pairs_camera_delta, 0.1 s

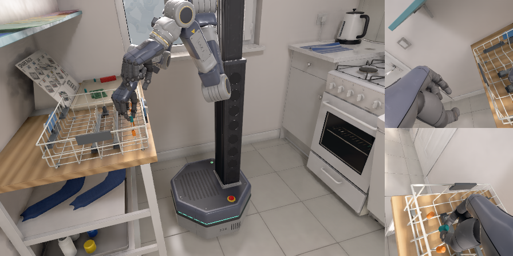R -238 -43 904, 6 86 50, -51 46 -73, 1, tips 15 34 124, 16 57 125, 6 44 68, -10 41 61, -21 40 55. L -164 -124 698, -11 88 46, 87 -14 48, 17, tips 15 -24 124, 15 -69 125, 6 -43 75, -10 -41 66, -21 -40 59. Base. Camera 1328, -6 -86 -50

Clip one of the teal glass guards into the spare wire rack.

R: position x=+0 y=+1 z=+1 grip=-1 thumb thumb_x=+0 thumb_y=+6 thumb_z=-1 index index_x=+1 index_y=-5 index_z=-2 middle middle_x=+0 middle_y=+0 middle_z=+0 ring ring_x=+0 ring_y=+0 ring_z=+0 little little_x=+0 little_y=+0 little_z=+0 | L: position x=+0 y=+0 z=+0 grip=-1 thumb thumb_x=+0 thumb_y=+0 thumb_z=+0 middle middle_x=+0 middle_y=-1 middle_z=+1 ring ring_x=+0 ring_y=+0 ring_z=+0 little little_x=+0 little_y=+0 little_z=+0 | base forward=+0 left=+0 turn_left=+0.0
